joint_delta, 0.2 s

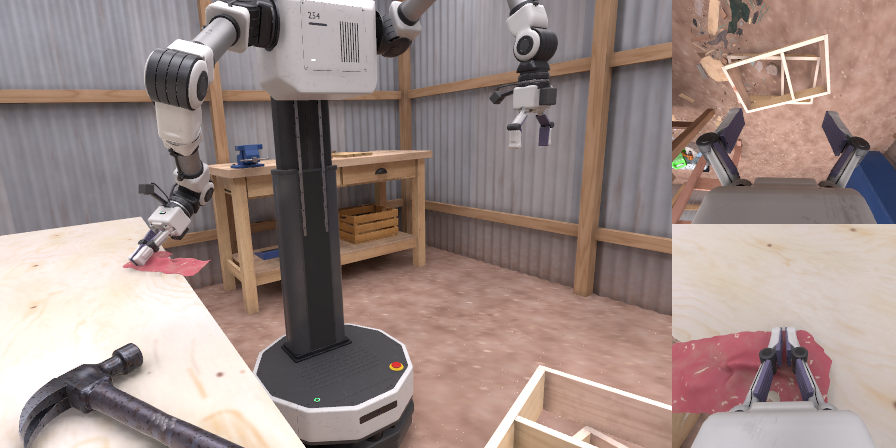R joints 60 35 112 13 94 -148, 204 -565 799, 41 -71 -57, -87 -50 0, 4. L joints 118 0 96 0 -22 0, 563 249 980, 0 0 -100, 0 100 0, 96. Torso joints 817. Camera 1146 -615 1035, -84 49 -22, 51 86 -6

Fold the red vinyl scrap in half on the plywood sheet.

R515506540498529495503 L500501500500500500500
